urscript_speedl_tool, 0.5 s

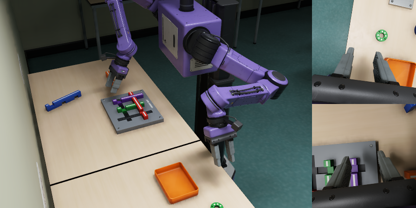R -234 845 1381, -41 89 -21, -46 0 89, 56. L 207 802 833, 16 91 -39, -92 0 -38, 42. Base. Camera 936, -1 57 82, 100 3 0

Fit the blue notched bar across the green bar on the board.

speedl(in_tool([0.156, 0.131, 0.081, 0.13, -0.01, -0.25]), a=5) # right
rq_move(104) # right
speedl(in_tool([0.000, 0.000, 0.000, 0.00, 0.00, 0.00]), a=5) # left
rq_move(141) # left
set_base([0.000, 0.000, 0.000])
